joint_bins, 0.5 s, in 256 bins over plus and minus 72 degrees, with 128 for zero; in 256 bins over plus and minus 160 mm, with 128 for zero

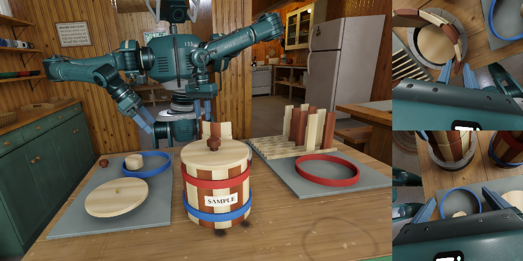R joints 86 53 -94 107 -72 58 137, 441 -118 171, -1 55 -84, 100 1 0, 110. L joints 105 27 -110 111 98 -73 42, 394 72 169, 0 0 -100, -62 -79 -1, 28. Torso joints 479. Base. Camera 1155 -17 372, -95 7 -32, 10 99 -8

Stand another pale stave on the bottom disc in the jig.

128 128 128 128 128 128 128 255 135 147 130 139 132 121 108 65 129 128 128 128
